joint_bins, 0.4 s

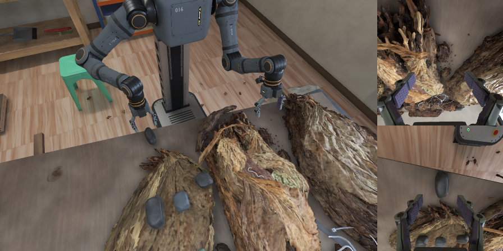R joints -8 59 126 55 -92 27, 408 -325 101, 17 2 -99, -6 100 1, 79. L joints 28 0 102 -1 -108 0, 591 216 161, 37 0 -93, 0 100 0, 106. Torso joints 647. Camera 955 -349 896, -50 22 -84, 39 92 2

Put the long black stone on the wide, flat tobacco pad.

101 108 121 91 163 116 189 128 128 128 128 128 128 255 128
